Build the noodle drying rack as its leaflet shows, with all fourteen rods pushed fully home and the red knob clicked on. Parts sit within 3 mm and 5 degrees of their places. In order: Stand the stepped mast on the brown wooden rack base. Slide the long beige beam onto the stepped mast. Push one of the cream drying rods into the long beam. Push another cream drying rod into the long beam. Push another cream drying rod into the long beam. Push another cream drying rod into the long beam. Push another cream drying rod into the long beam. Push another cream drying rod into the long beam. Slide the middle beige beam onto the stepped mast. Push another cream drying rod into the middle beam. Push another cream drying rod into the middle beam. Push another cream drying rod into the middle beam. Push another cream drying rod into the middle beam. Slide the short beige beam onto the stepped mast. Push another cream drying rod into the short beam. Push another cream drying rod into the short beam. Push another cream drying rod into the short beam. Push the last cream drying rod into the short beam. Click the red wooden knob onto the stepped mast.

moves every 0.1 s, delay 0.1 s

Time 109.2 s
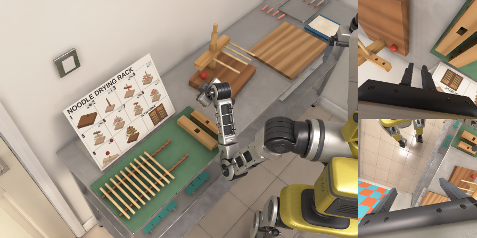C555 R634707449500600500401500517110e696684431 L520784478472576559438533428022e550789396

L471509454494501504500
L471509454495501504500
L471509454495501504500
L471508453495501505500
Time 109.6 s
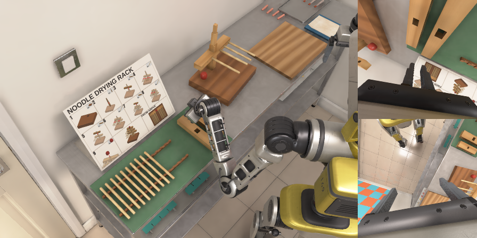C555 R634707449500600500401500517110e696684431 L506788456468579553435522427017e548789375

L471508453495501504500
L472509453495501504500
L472509453494501504500
L471509453494501504500
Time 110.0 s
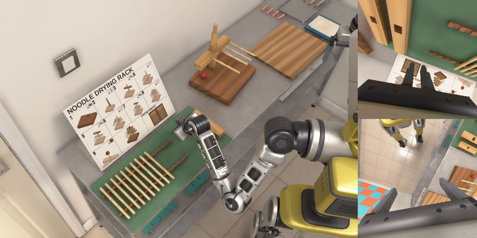C555 R634707449500600500401500517110e696684431 L496791438465580548433514427017e549786363

L471509453495502504500
L472510453495502504500
L473510454495501504500
L478513462496500504500
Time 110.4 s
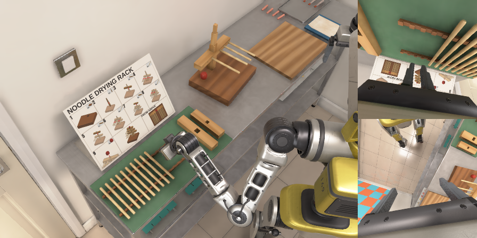C555 R634707449500600500401500517110e696684431 L483795418461582543430505429017e551781350

L486518476
L493517489499500501500
L498509497
hold
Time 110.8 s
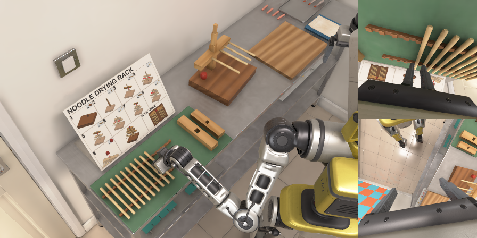C555 R634707449500600500401500517110e696684431 L478801409459582541430500429017e555779345

hold
L500509500499500500500
L501518500
L501521500
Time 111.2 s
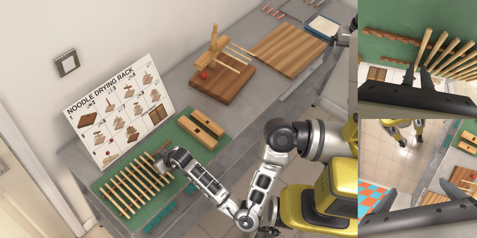C555 R634707449500600500401500517110e696684431 L478805409459582540430500429017e556780345

L501517500
L501510500
hold
hold
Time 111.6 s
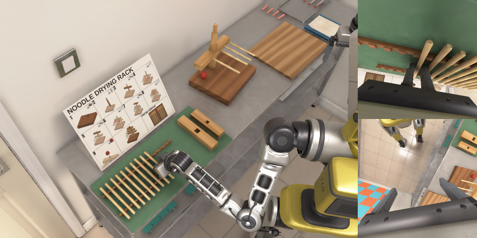C555 R634707449500600500401500517110e696684431 L478810409459582540430500429017e558781346

L500500500500500500483
hold
hold
hold
L500498500
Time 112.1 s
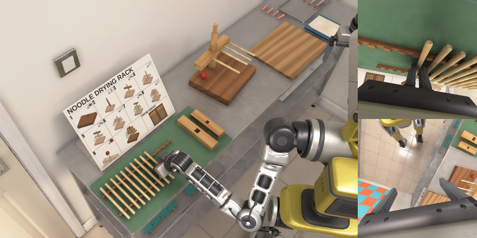C555 R634707449500600500401500517110e696684431 L478810409459582540430500429009e558781346

L501488502
L504478506500500499500
L514478519501499496500
L525483533501498493500
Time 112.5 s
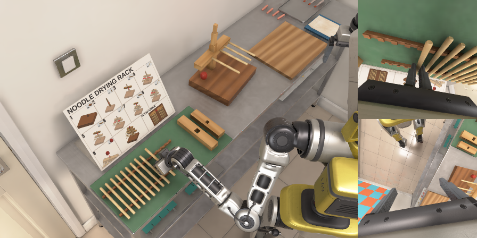C555 R634707449500600500401500517110e696684431 L480804411460582540430501428009e556780346

L532488541501498492500
L534490544502498491500
L536491544503498491500
L536491543503499491500
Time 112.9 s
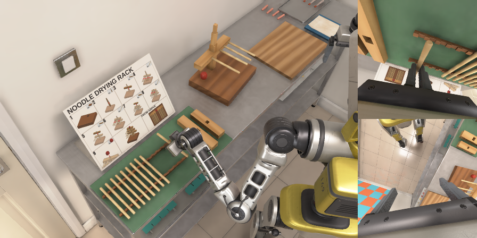C555 R634707449500600500401500517110e696684431 L495798431470586541434512426009e551785357

L536490544503499492500
L535490545503498493500
L535490546503498494500
L534490546504498494500
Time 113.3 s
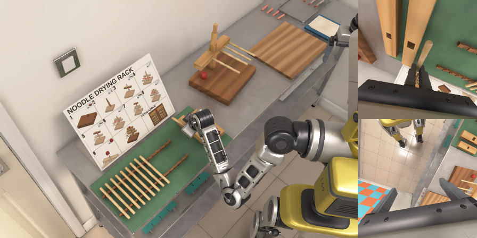C555 R634707449500600500401500517110e696684431 L511794450477587544438522425009e548788372

L534490546505498495500
L535490546506498495500
L537489547507498496500
L537489547507498497500
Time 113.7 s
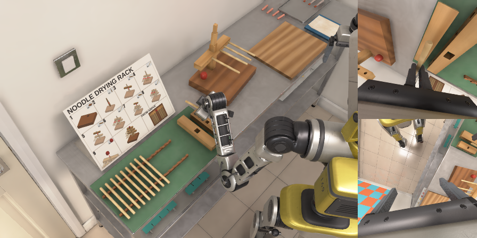C555 R634707449500600500401500517110e696684431 L526790470482584550442532425009e551790389

L535490546508498499500
L533490546508498499500
L532490546509498500500
L532490546509498500500
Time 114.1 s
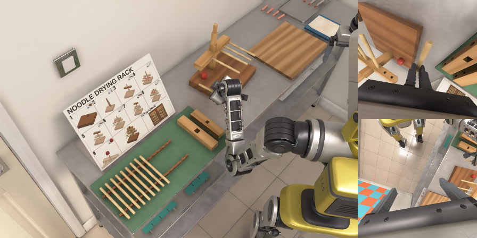C555 R634707449500600500401500517110e696684431 L540785489481578559445541427009e557790403

L532489544509498500500
L529489542508498500500
L515492534506498500500
L499496524
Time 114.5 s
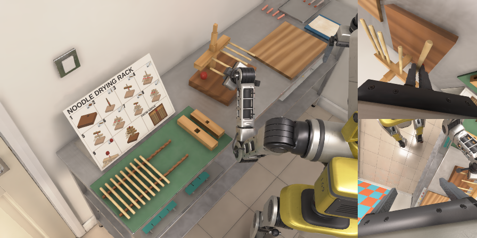C555 R634707449500600500401500517110e696684431 L551781507479572566447549430009e565788415

L492499513502500499500
L494500505
L498500501
hold
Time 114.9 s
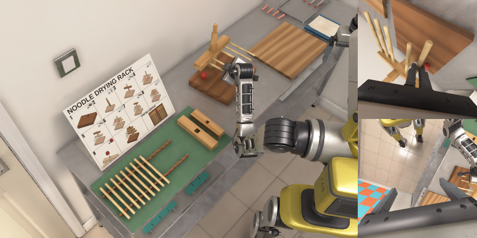C555 R634707449500600500401500517110e696684431 L549781510479571568448550431009e564787417

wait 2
L498499501500500501500
L496499503
L495499504
L495499503
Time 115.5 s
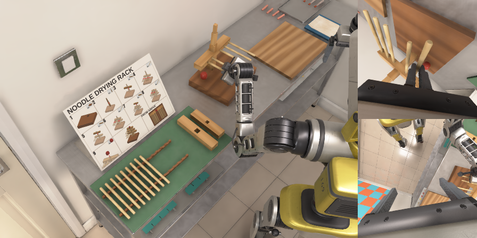C555 R634707449500600500401500517110e696684431 L548781511479571568447550431009e564786417

L495500503
L495500503
L494500504
L494500503500501500500
